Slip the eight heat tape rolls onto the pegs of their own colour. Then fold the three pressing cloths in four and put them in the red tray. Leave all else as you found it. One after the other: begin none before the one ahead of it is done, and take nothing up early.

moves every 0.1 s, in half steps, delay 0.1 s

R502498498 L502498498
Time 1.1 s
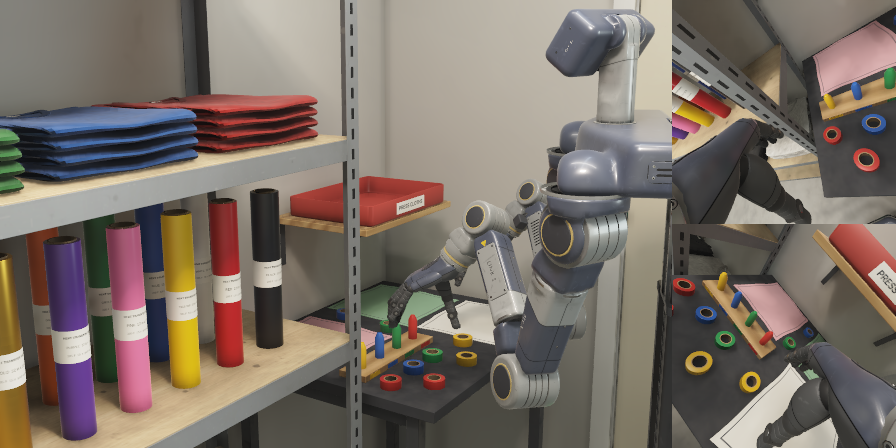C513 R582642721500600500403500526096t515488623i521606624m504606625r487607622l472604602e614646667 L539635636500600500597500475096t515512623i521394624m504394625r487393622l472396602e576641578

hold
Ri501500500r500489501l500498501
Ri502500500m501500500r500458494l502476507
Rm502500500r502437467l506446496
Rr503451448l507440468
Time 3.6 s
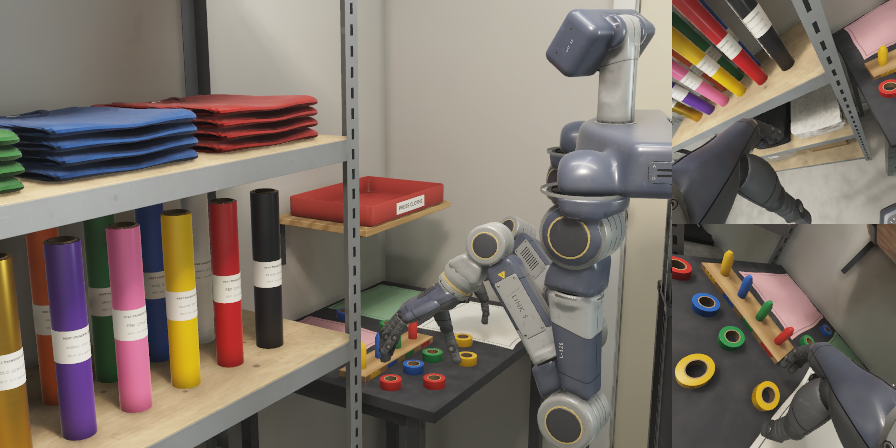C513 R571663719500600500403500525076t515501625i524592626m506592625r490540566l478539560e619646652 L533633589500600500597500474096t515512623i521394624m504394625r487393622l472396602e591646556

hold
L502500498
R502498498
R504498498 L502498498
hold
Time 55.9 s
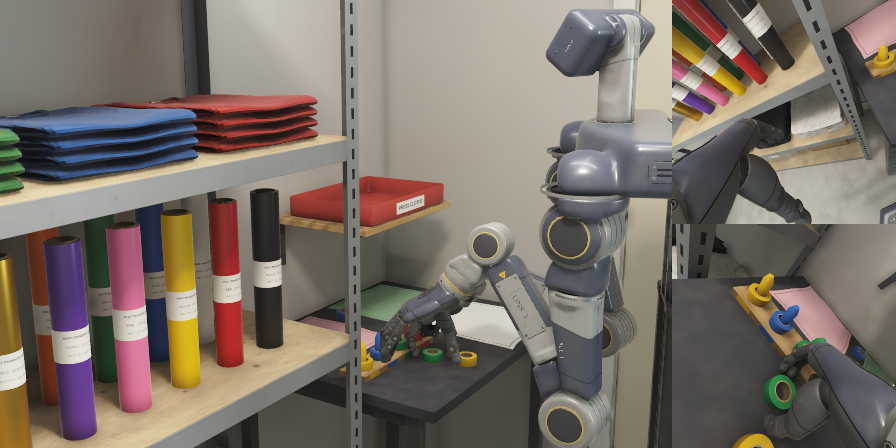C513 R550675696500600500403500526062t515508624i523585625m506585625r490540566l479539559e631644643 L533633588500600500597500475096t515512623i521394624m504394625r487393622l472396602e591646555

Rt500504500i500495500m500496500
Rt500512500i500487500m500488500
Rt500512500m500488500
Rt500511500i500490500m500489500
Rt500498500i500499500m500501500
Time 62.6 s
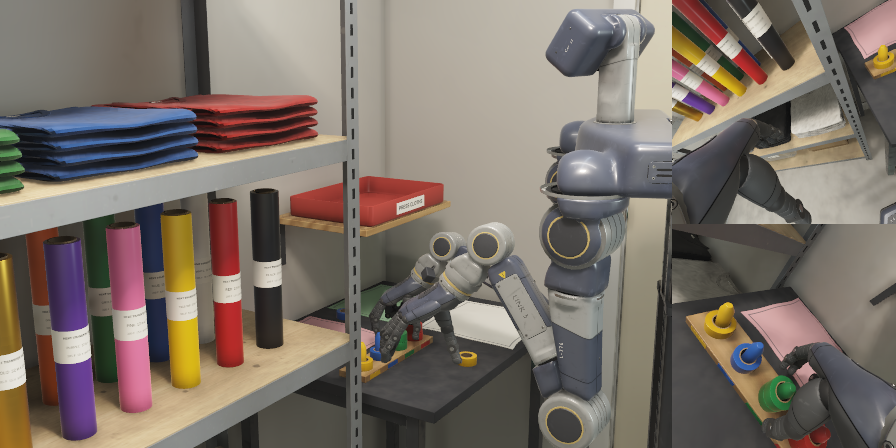C513 R530665705500600500403500526071t515503625i524590625m506590626r490540566l478539560e613646662 L533633588500600500597500475096t515512623i521394624m504394625r487393622l472396602e591646555

R527436490
R547446485
R569472478
R582498469
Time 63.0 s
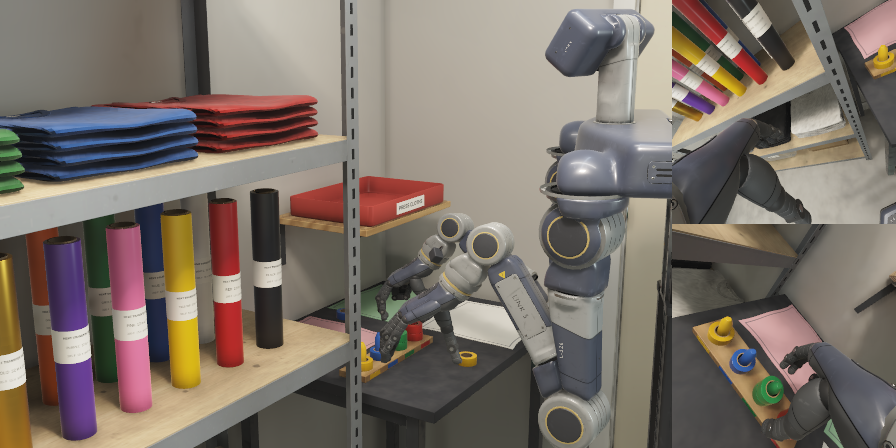C513 R537653703500600500403500526072t515503625i524590625m507590625r490540566l478539560e615646660 L533633588500600500597500475096t515512623i521394624m504394625r487393622l472396602e591646555

R586512467
R582522467
R578530467
R570534470
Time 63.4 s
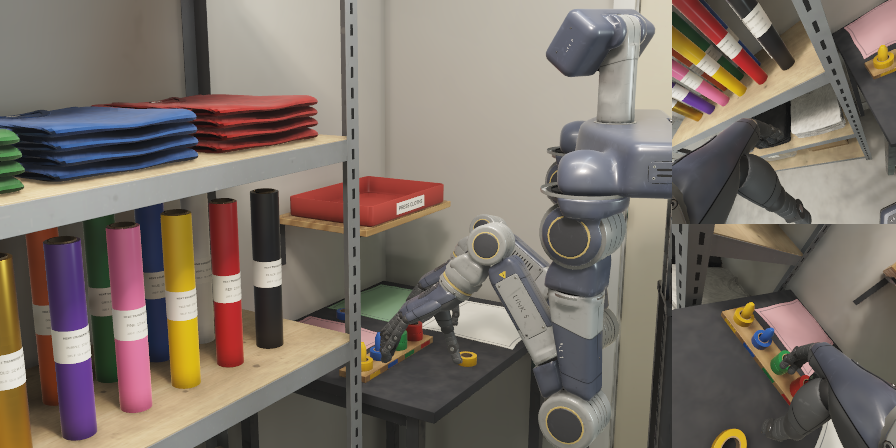C513 R555657696500600500403500526072t515503625i524590625m507590625r490540566l478539560e629644643 L534633588500600500597500475096t515512623i521394624m504394625r487393622l472396602e591646555

R563534476
R549532483
R531530486
R517524491
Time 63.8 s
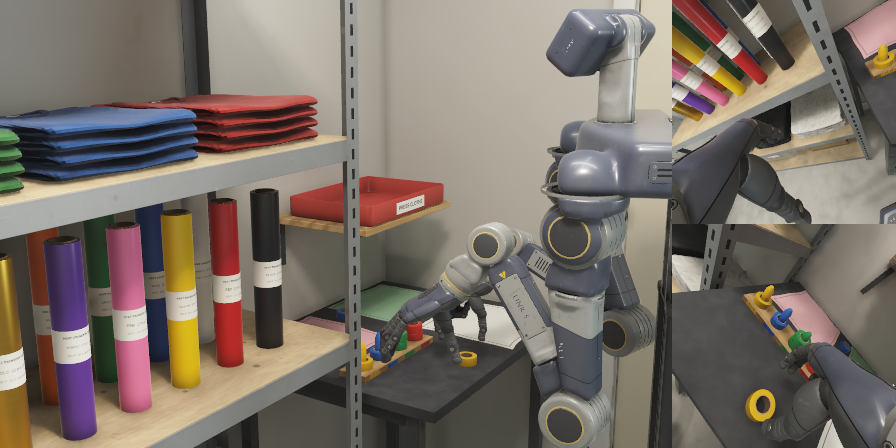C513 R567664691500600500403500526072t515503625i524590625m507590625r490540566l478539560e638638630 L533633588500600500597500475096t515512623i521394624m504394625r487393622l472396602e591646555

hold
hold
hold
hold
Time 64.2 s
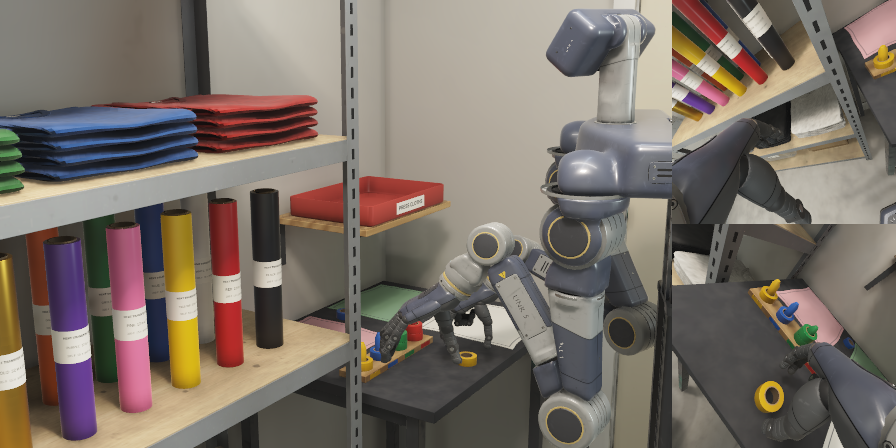C513 R568666690500600500403500526072t515503625i524590625m507590625r490540566l478539560e639637629 L533633588500600500597500475096t515512623i521394624m504394625r487393622l472396602e591646555

R500506500
R500512502e496500494
R500510502
R500506500
hold
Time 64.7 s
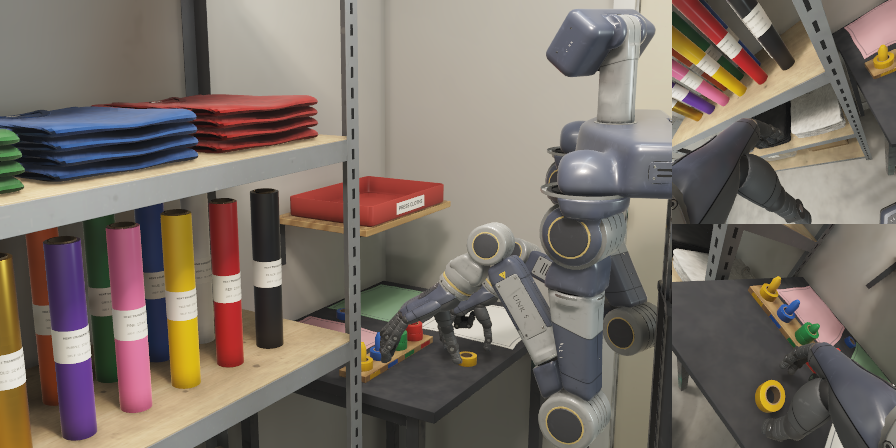C513 R568668690500600500403500526072t515503625i524590625m507590625r490540566l478539560e639637628 L533633588500600500597500475096t515512623i521394624m504394625r487393622l472396602e591646555

hold
R502500500
hold
Rt500503500i500496500m500496500
Rt500511500i500488500m500488500
Rt500511500i500488500m500488500
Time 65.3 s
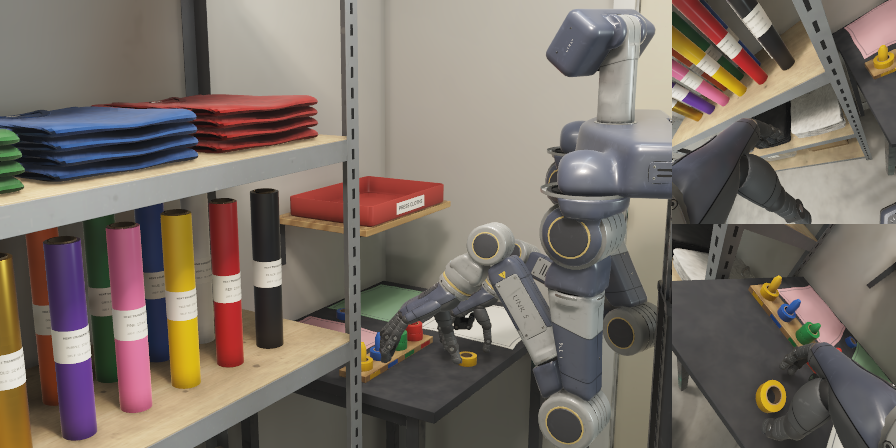C513 R568669690500600500403500526063t515507625i524585626m506585626r490540566l478539560e639637628 L533633588500600500597500475096t515512623i521394624m504394625r487393622l472396602e591646555

Rt500510500i499488500m500488500
Rt500510500i500490500m500489500
Rt500510500i500495500m500494500
Rt500499500m500499500
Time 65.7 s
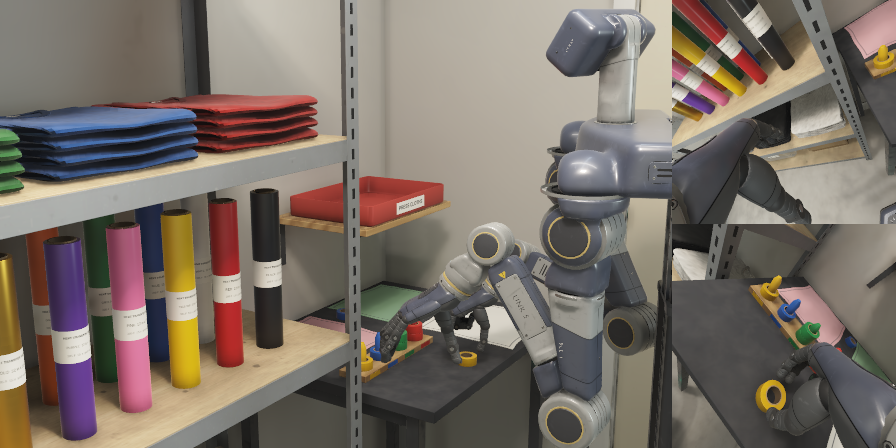C513 R568669690500600500403500526035t515521625i524571626m506571626r490540566l478539560e639637628 L533633588500600500597500475096t515512623i521394624m504394625r487393622l472396602e591646555

Rt500504499i499495499m500496499r500500499l501500499
Rt500503500i500498500m500498500l501500500
Rt500506499i500498500m500497499
Rt500502500i500501500m500501500
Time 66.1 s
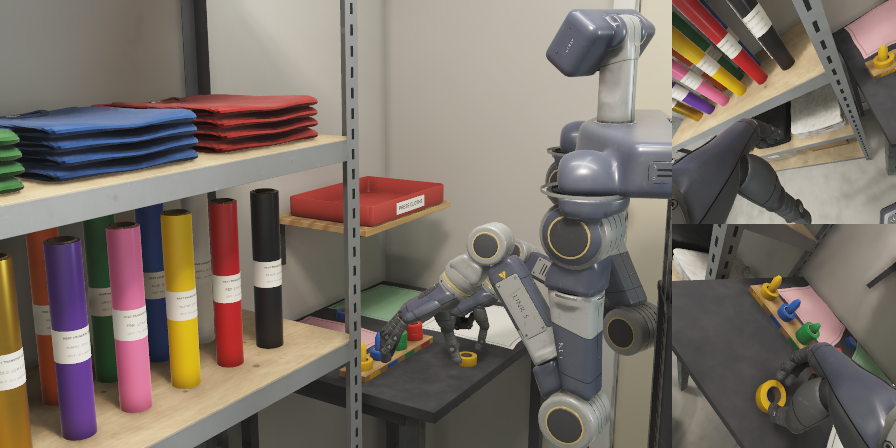C513 R568669690500600500403500526030t515524624i524569625m506569625r490540566l479539559e639637628 L533633588500600500597500475096t515512623i521394624m504394625r487393622l472396602e591646555

hold
Rm500501500
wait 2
R502500500500492500500t500491500i500509500m500509500
R502500500500484500500t500482500i500517500m500517500
R502500502500476500500t500481500i500519500m500518500
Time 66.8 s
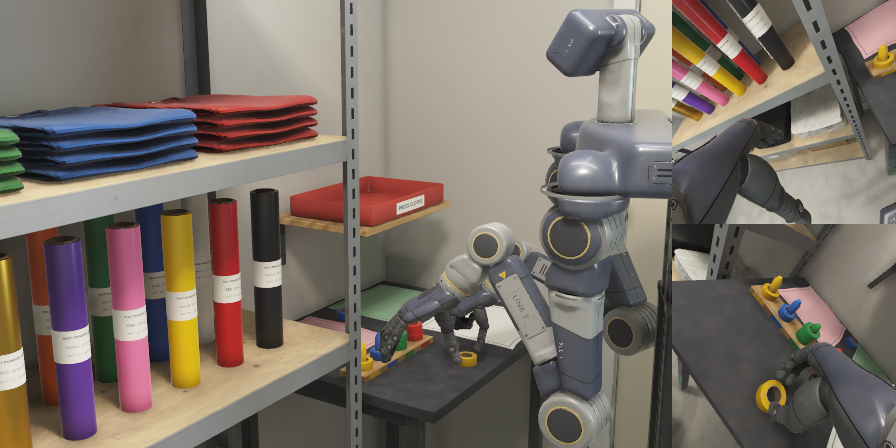C513 R568669690500600500402500522040t515520624i524575625m507575625r490540566l479539559e638638629 L533633588500600500597500475096t515512623i521394624m504394625r487393622l472396602e591646555

R502500502500472500500i500512500m500512500
R502500502500476500500
R502498500500482500500t500498500
hold
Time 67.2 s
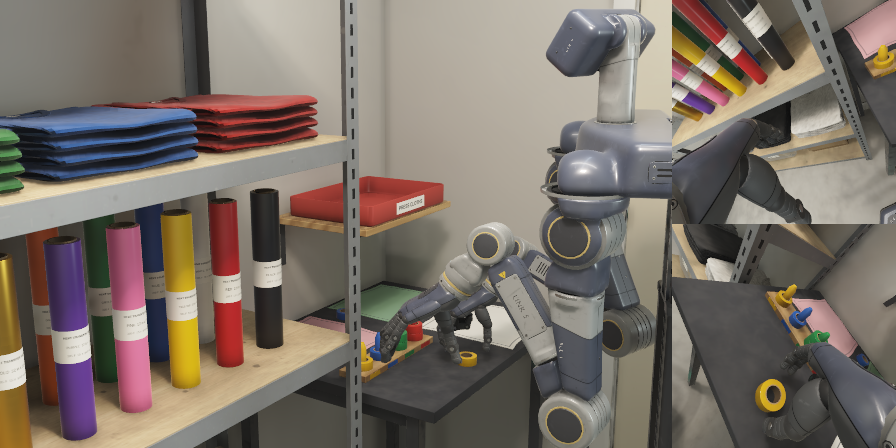C513 R568669691500600500400500504071t515504624i524590625m507590625r490540566l479539559e635640633 L533633588500600500597500475096t515512623i521394624m504394625r487393622l472396602e591646555

hold
hold
R500510500
R500522498
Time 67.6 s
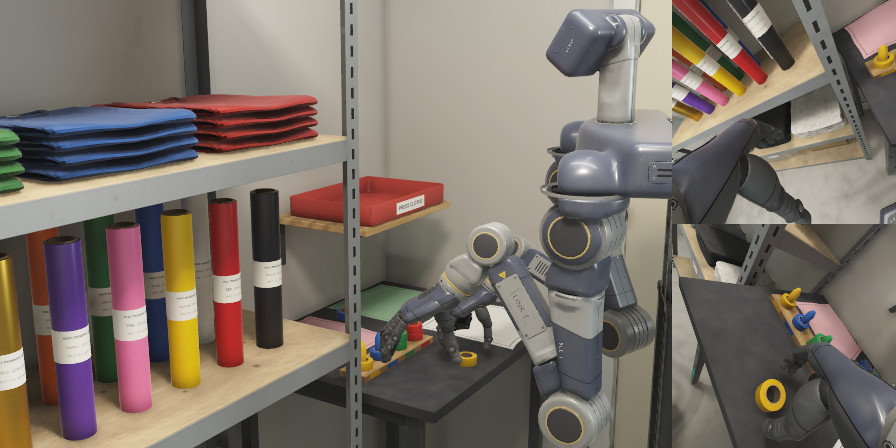C513 R568669691500600500400500501072t515503624i524590625m507590625r490540566l479539559e635640634 L533633588500600500597500475096t515512623i521394624m504394625r487393622l472396602e591646555

R500528498
R502526498
R502516498
hold
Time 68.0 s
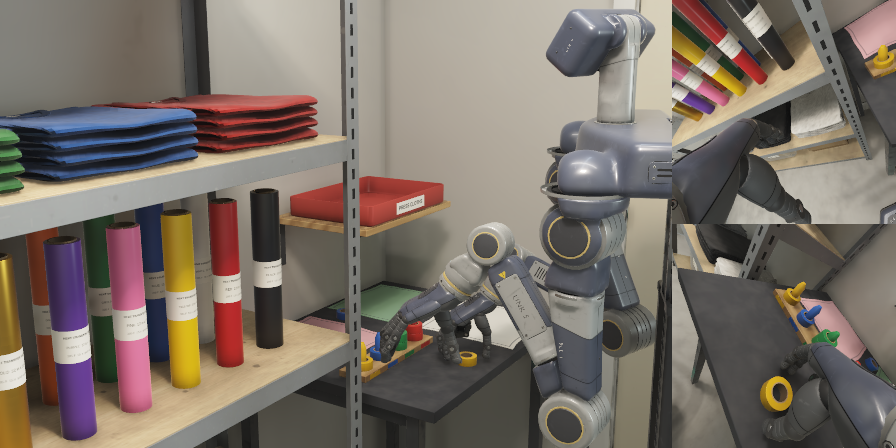C513 R568675690501600500400501502072t515503624i524590625m507590625r490540566l479539559e636639632 L533633588500600500597500475096t515512623i521394624m504394625r487393622l472396602e591646555

hold
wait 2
Rt500504500i500496500m500496500
Rt500512500i500488500m500488500
Rt500512500i500488500m500488500
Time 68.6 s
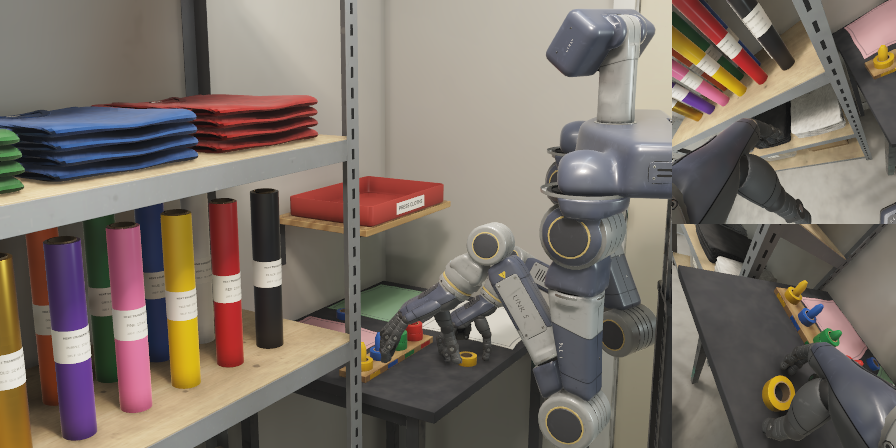C513 R568675690500600500400500502062t515508624i524585625m507585625r490540566l479539559e637639632 L533633588500600500597500475096t515512623i521394624m504394625r487393622l472396602e591646555

Rt500511500i500488500m500488500
Rt500510500i500489500m500489500
Rt500509500i500495500m500495500
Rt500500499i500499500m500499500
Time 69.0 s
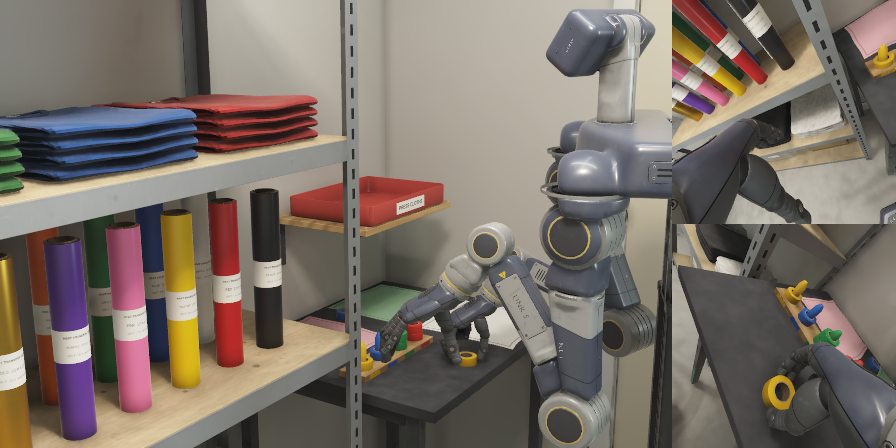C513 R568675690500600500400500502041t515518625i524573626m507574626r490540566l479539559e636639632 L533633588500600500597500475096t515512623i521394624m504394625r487393622l472396602e591646555

Rt501507498i499497499m500497498r500501499l500501499
Rt501514497i499493498m499493497r500500497l500500497
Rt501516497i499492498
Rt501517497i499491498m500492498r500500497l501500497
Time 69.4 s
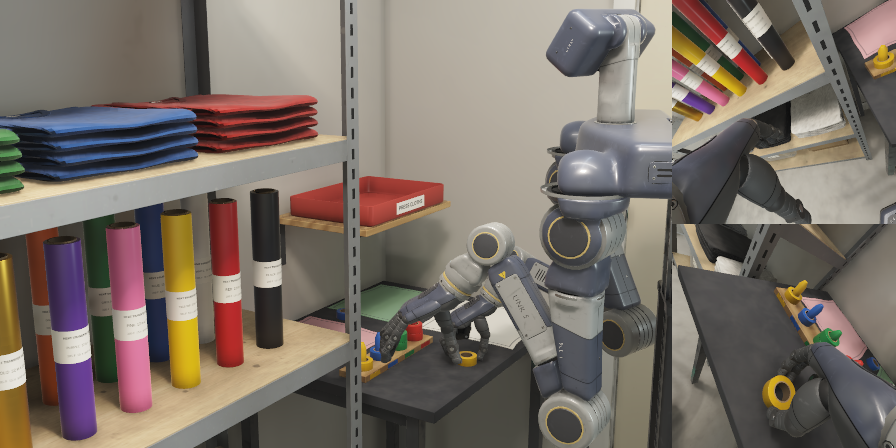C513 R568675690500600500400500502039t515518624i523573625m506573624r490540563l479539557e636639632 L533633588500600500597500475096t515512623i521394624m504394625r487393622l472396602e591646555

Rr500500497
Rr500500497l501501498
Rr500500497l500500498
hold
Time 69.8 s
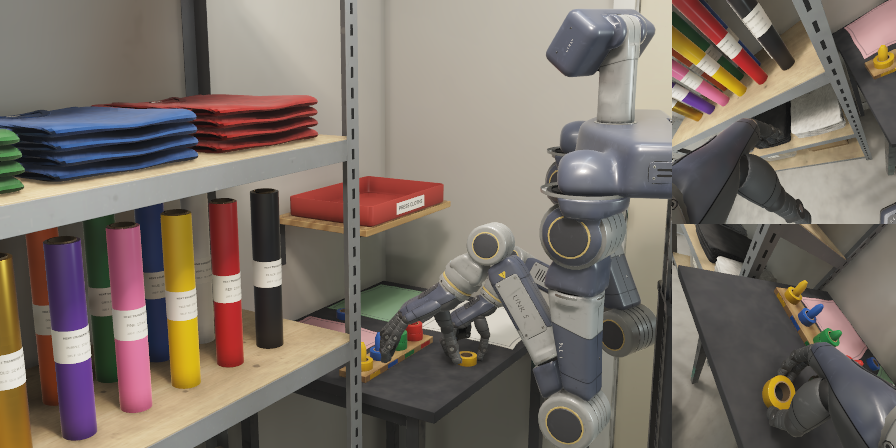C513 R568675690500600500400500502039t515518624i523572625m506573625r491540559l479540554e636639632 L533633588500600500597500475096t515512623i521394624m504394625r487393622l472396602e591646555

R502496500r500501497l500500498
R500480500
R496460498
R486442495500502500500t500517497r499501499l500501499
R471432490500504500500
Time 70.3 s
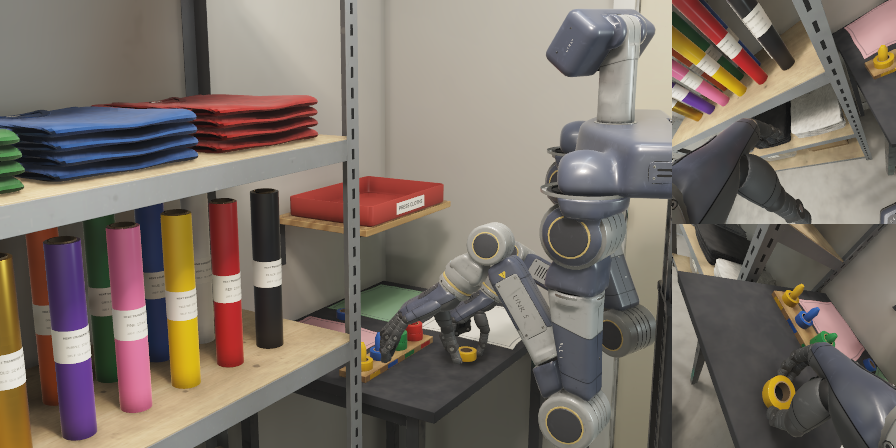C513 R567669690500600500400500502039t515518624i523572625m506573625r491541557l479540552e635641635 L533633588500600500597500475096t515512623i521394624m504394625r487393622l472396602e591646555

R449438487500506500500
R433448484500508500500r500502499l500501499
R423458481500510500500
R419464479500510502500
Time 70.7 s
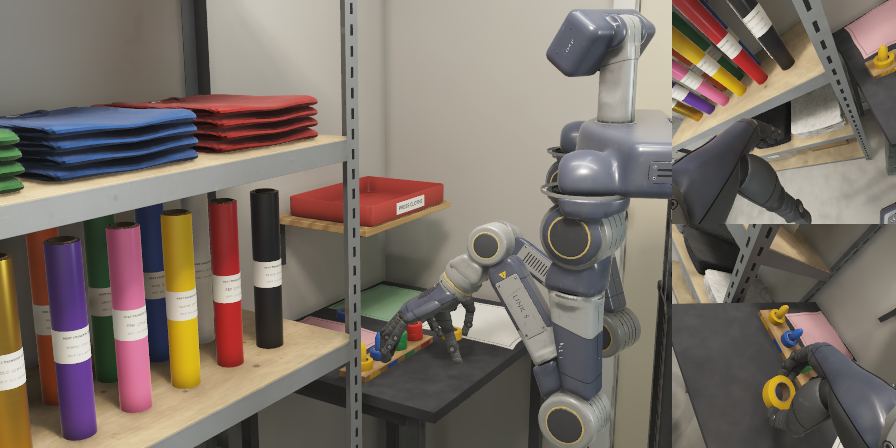C513 R555657688501600500400501507039t515519624i523572625m506573625r490542556l478541551e628645647 L533633588500600500597500475096t515512623i521394624m504394625r487393622l472396602e591646555

R418474477500512502500
R418482477500512500500
R418490477500510500500
R418494477500510502500
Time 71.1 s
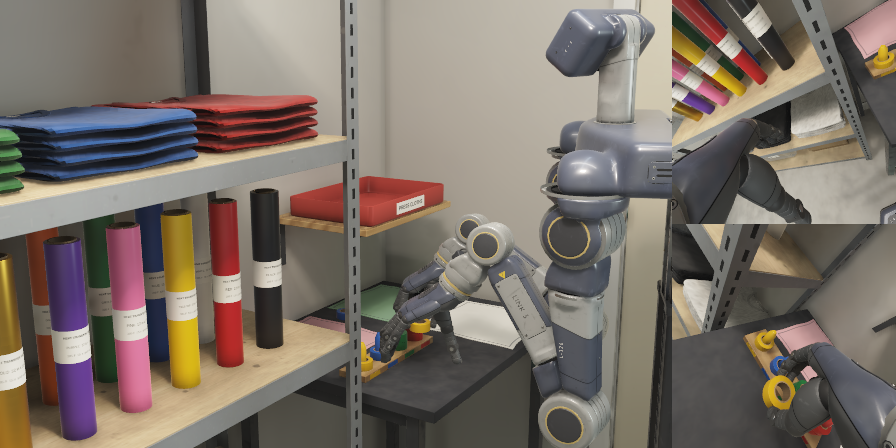C513 R536652683501600500401501515039t515519624i523572625m506573625r490543556l478542551e617646658 L533633588500600500597500475096t515512623i521394624m504394625r487393622l472396602e591646555

R419498479500512502500
R419500479500512502500
R427504480500508502500
R437508484500506502500
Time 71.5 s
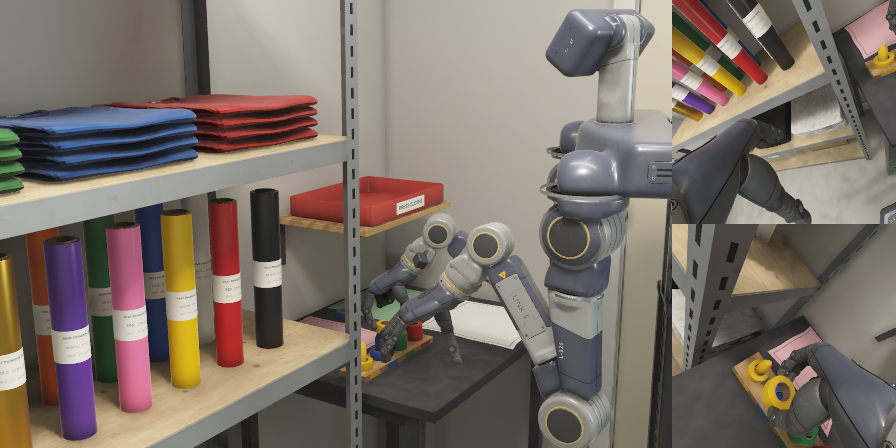C513 R518652679501600500403501523039t515519624i524572625m506573625r490543556l478542551e605645665 L533633588500600500597500475096t515512623i521394624m504394625r487393622l472396602e591646555

R453512487
R467512488
R484508495
hold
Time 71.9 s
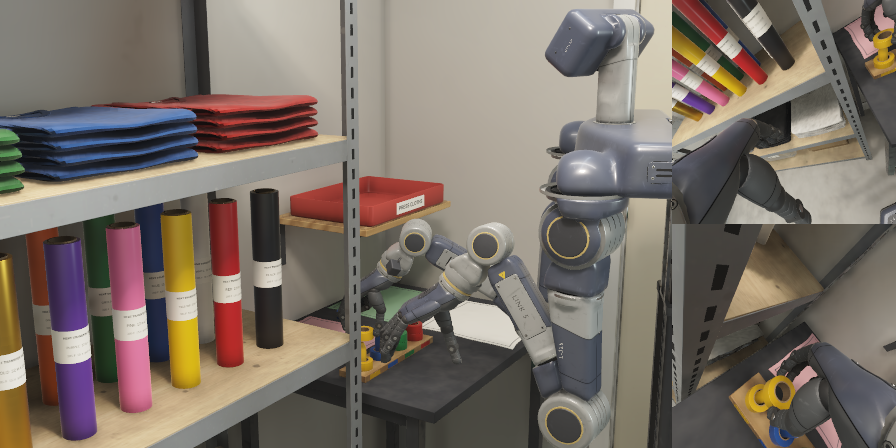C513 R509655676501600500403500525039t515519624i524572625m506573625r490543556l478542551e600644667 L533633588500600500597500475096t515512623i521394624m504394625r487393622l472396602e591646555

R502498500
R502498500
R502500500
R502508502
R504518504
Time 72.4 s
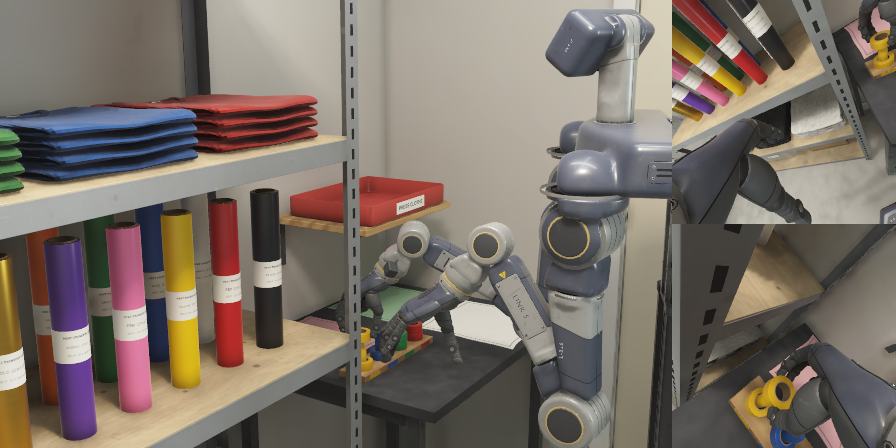C513 R508655677500600500403500525039t515519624i524572625m506573625r490543556l478542551e600644667 L533633588500600500597500475096t515512623i521394624m504394625r487393622l472396602e591646555

R506526502
R506532500
R506534498
R504534498t502517497
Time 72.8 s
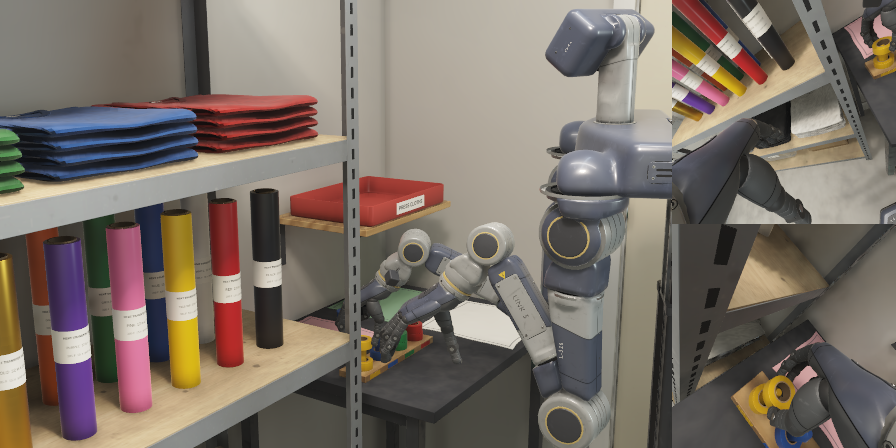C513 R509661677500600500403500525039t515519624i524572625m506573625r490543556l478542551e604645665 L533633588500600500597500475096t515512623i521394624m504394625r487393622l472396602e591646555

R502526498
R502516498
R504508498
hold
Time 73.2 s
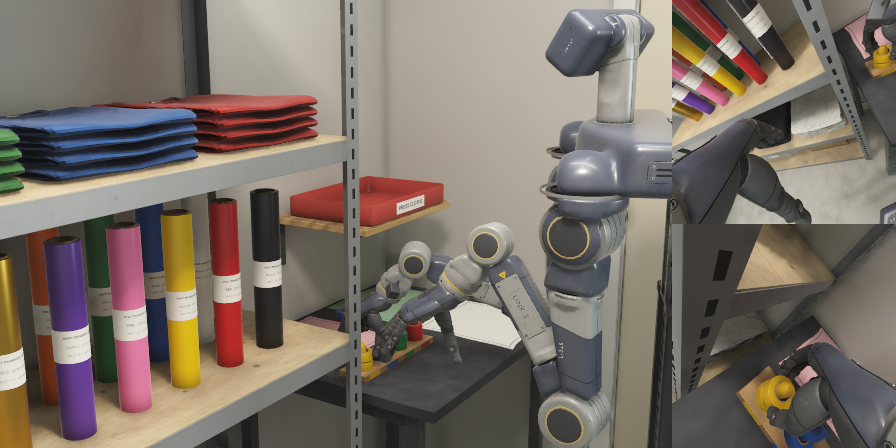C513 R509666677500600500403500525039t515519624i524572625m506573625r490543556l478542551e606645664 L533633588500600500597500475096t515512623i521394624m504394625r487393622l472396602e591646555

R502500500
hold
Rt501512498i499494499m500494499
Rt500504500i500498500m500498500
Rt500499500i500501500m500501500
Rt500498500i500502500m500502500
Rt500497500i500503500m500503500
Rt500496500i500504500m500504500
